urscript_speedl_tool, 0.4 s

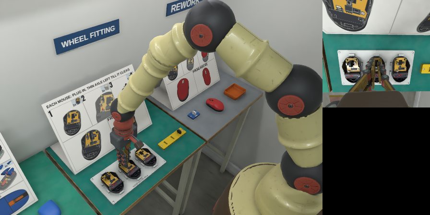R -75 866 651, 1 100 2, 66 -2 75, 6. Base. Camera 910, 5 66 75, 100 -8 0

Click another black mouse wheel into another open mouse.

speedl(in_tool([0.000, 0.005, -0.004, 0.03, 0.00, 0.09]), a=5)
rq_move(254)
set_base([0.000, 0.000, 0.000])
